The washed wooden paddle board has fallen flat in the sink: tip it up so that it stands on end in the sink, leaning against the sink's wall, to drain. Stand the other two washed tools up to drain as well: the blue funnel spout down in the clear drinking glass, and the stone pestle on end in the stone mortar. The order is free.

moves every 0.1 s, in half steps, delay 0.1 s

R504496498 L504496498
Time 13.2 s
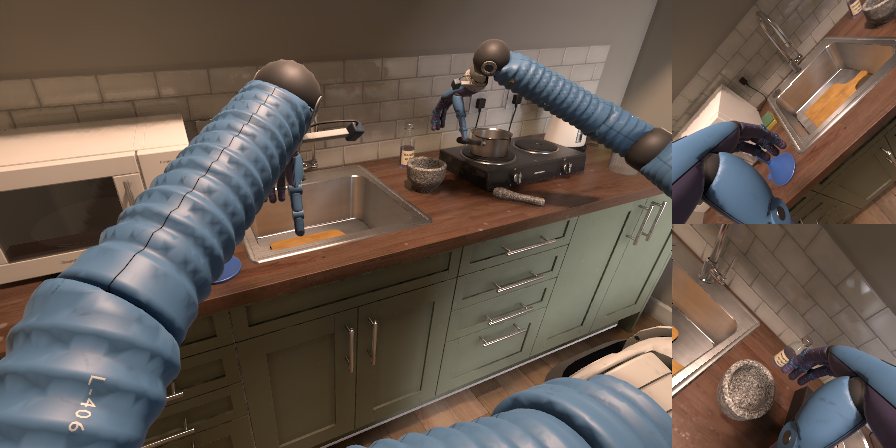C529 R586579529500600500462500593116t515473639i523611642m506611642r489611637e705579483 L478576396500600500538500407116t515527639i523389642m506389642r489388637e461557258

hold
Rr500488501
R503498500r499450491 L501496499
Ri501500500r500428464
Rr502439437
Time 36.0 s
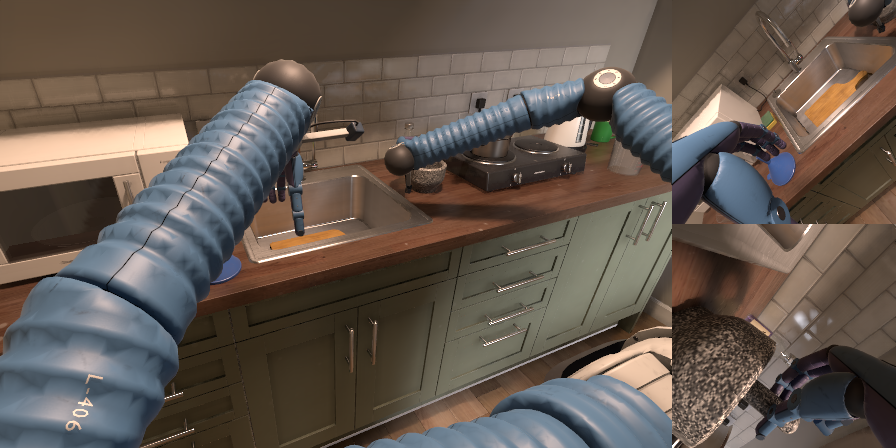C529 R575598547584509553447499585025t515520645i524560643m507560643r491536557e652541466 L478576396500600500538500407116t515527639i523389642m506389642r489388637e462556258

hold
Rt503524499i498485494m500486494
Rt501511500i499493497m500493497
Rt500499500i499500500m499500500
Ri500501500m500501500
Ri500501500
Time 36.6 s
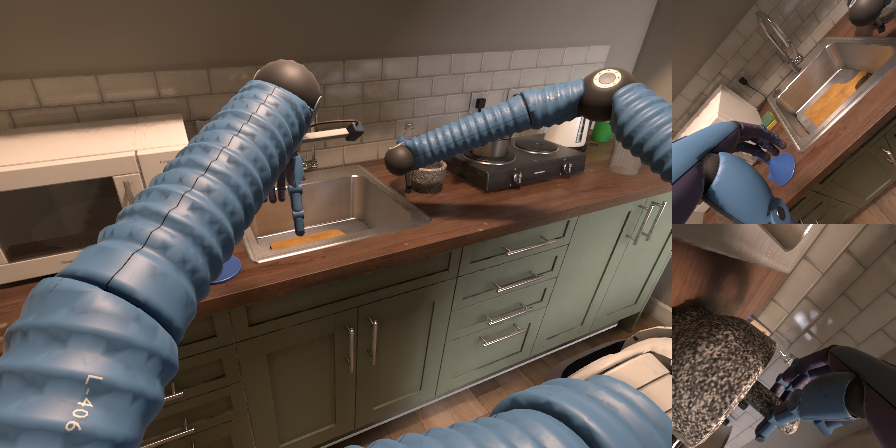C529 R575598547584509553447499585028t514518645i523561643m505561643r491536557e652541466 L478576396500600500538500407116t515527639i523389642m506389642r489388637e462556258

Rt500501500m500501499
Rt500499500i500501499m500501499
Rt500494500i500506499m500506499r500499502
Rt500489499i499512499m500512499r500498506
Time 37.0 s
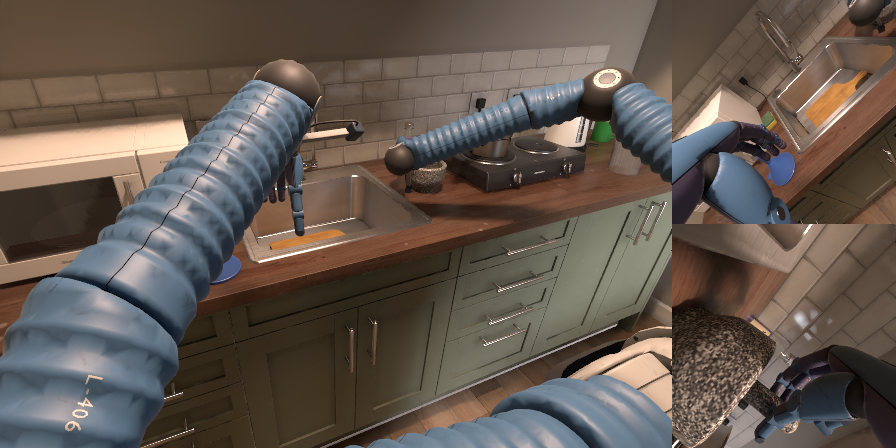C529 R575598547584509553447499585031t514517645i524563643m505563643r491536557e652541466 L478576396500600500538500407116t515527639i523389642m506389642r489388637e462556258

Rt501487499i500513500m501513500r500498506
Rt501492499i500508500m501508500r500498507
Rt500498499r500498506
Rr500498506
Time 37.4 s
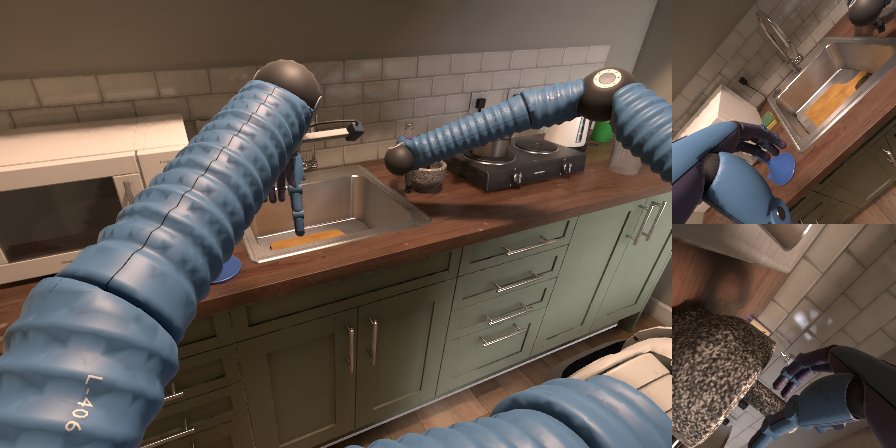C529 R575598547584509553447499585057t515504644i524576642m506576642r491533566e652541466 L478576396500600500538500407116t515527639i523389642m506389642r489388637e462556258

Rt500502500
hold
Rr500500501
Ri500499500
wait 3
R504496498
R506496497
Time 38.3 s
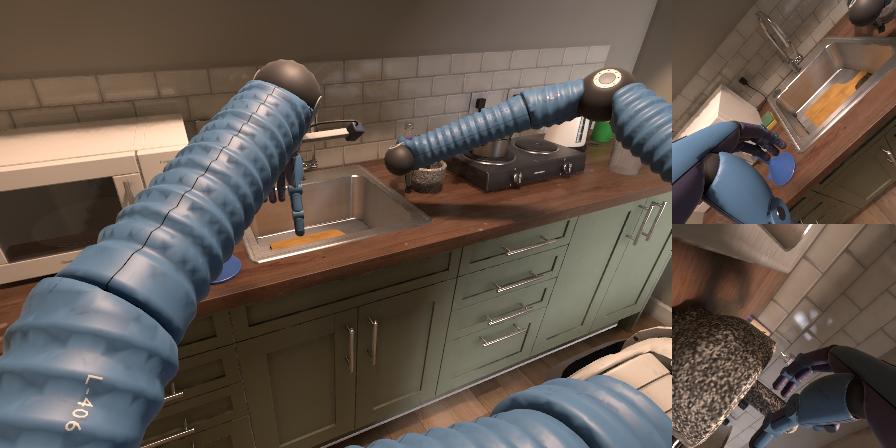C529 R575598547584509553447499585055t515506644i524576642m506576642r491531571e652541466 L478576396500600500538500407116t515527639i523389642m506389642r489388637e462556258

hold
R503496497499500499500
hold
hold
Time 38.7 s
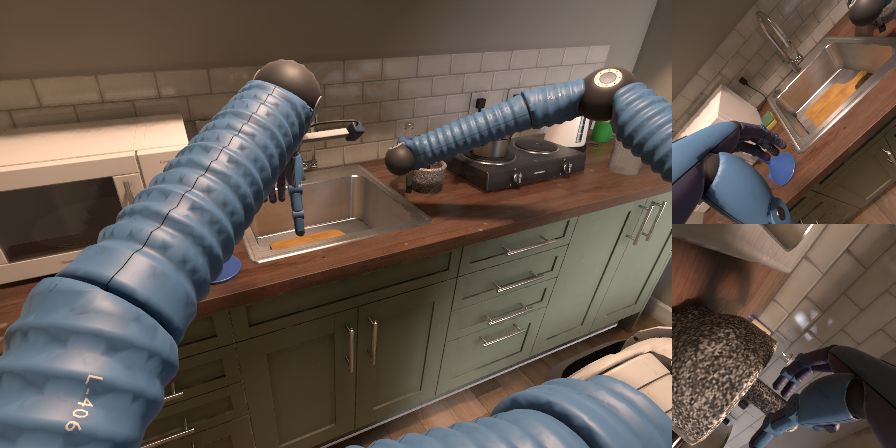C529 R576598547584509553447500585055t515506644i524576642m506576642r491531571e652541466 L478576396500600500538500407116t515527639i523389642m506389642r489388637e462556258

R482484487t500498500i500503500m500503500
R462472473500500503500
R449462464499500504500i500503500
R450464465496502507500
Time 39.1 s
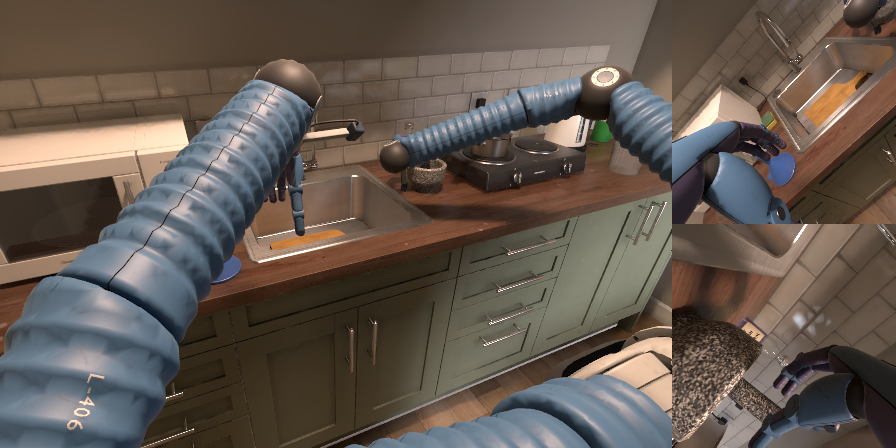C529 R569594543584510553447500585059t515504644i524578642m506579642r491531571e647539464 L478576396500600500538500407116t515527639i523389642m506389642r489388637e462556258

R452474472491504516500
R458486480486504527500
R466500487483504533500
R473506491483504533500
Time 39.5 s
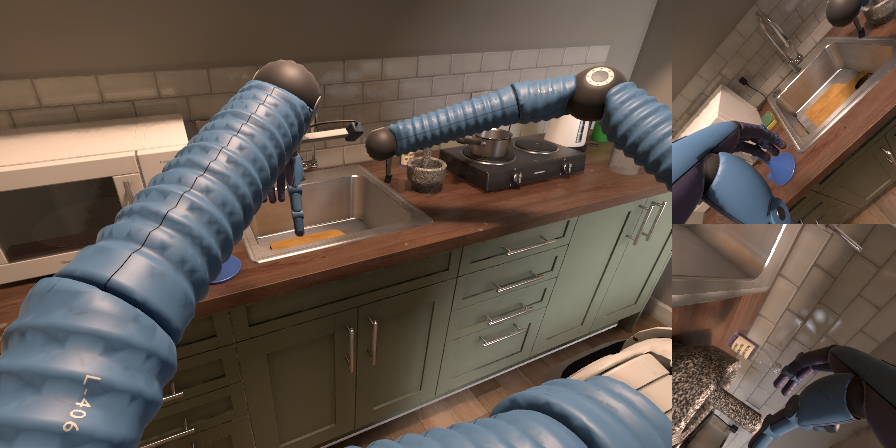C529 R560592538583526550449499586060t515504644i524579642m506579642r491531571e643540463 L478576396500600500538500407116t515527639i523389642m506389642r489388637e462556258

R477508492483504533500
R479508494482504535500
R480510495482506535500e499536516
R480510495482506535500
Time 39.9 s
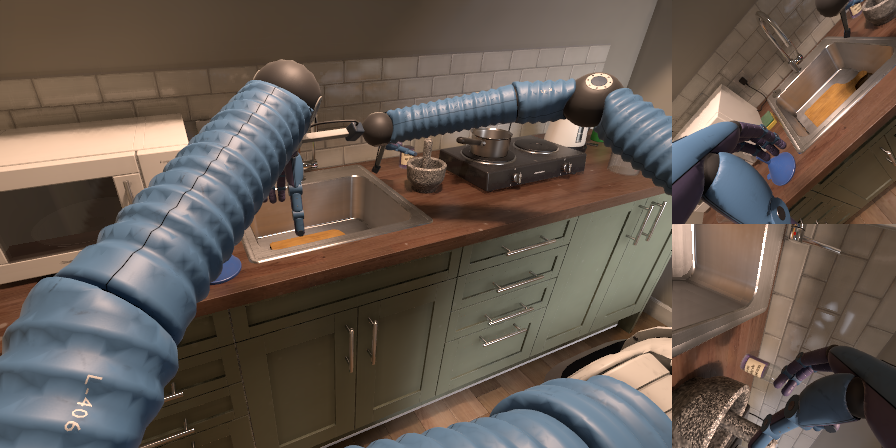C529 R554596537575551542452499588060t515504644i524579642m506579642r491531571e644543465 L478576396500600500538500407116t515527639i523389642m506389642r489388637e462556258

R480510495482504535500
R480512495482504535500
R480512495482504535500
R480514495482506535500
